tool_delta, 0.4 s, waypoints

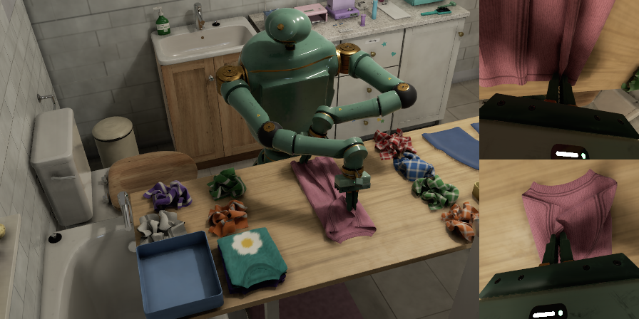R 299 1201 1236, -2 97 -26, -97 -8 -25, 6. L 166 1214 1525, -35 93 1, -91 -34 -26, 4. Base. Camera 1243, -4 62 79, 100 7 0

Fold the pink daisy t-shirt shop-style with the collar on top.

R501479498500500500534 L500481493500500500538 B500500500
